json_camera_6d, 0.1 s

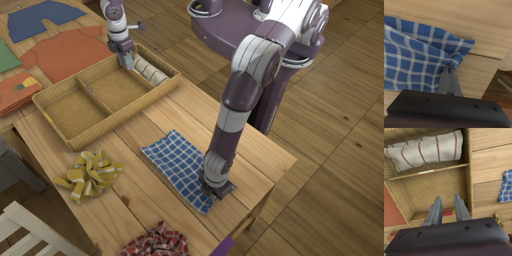R -254 -248 1010, 1 61 79, 69 57 -44, 30. L 70 222 859, 1 61 79, 69 57 -45, 2. Base. Camera 831, -1 -61 -79
{"right": {"position": [-0.254, -0.248, 1.010], "rotation": [0.721, -0.552, 0.418, 0.693, 0.568, -0.444], "gripper": 0.030}, "left": {"position": [0.070, 0.222, 0.859], "rotation": [0.722, -0.548, 0.422, 0.692, 0.568, -0.446], "gripper": 0.002}, "base": [0.000, 0.000, 0.000]}

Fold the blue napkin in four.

{"right": {"position": [-0.254, -0.248, 1.009], "rotation": [0.721, -0.553, 0.417, 0.693, 0.568, -0.444], "gripper": 0.030}, "left": {"position": [0.069, 0.219, 0.859], "rotation": [0.723, -0.549, 0.420, 0.691, 0.569, -0.446], "gripper": 0.002}, "base": [0.000, 0.000, 0.000]}
